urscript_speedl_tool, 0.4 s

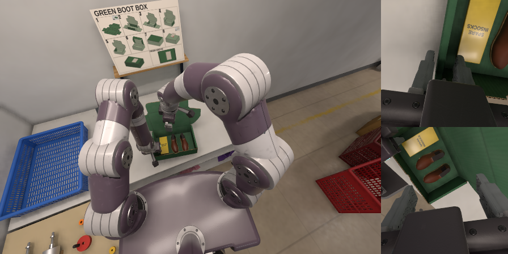R -97 547 393, -12 97 23, 9 -22 97, 94. L -209 765 321, -5 97 24, 98 0 21, 32. Base. Head -11 57. Camera 835, 0 84 54, 100 0 0

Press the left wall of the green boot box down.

speedl(in_tool([0.028, 0.165, -0.063, -0.13, -0.09, -0.59]), a=5) # right
rq_move(0) # right
speedl(in_tool([0.001, -0.001, 0.021, 0.01, -0.01, 0.00]), a=5) # left
rq_move(245) # left
set_base([0.000, 0.000, 0.000])
set_head([0.00, 0.00])
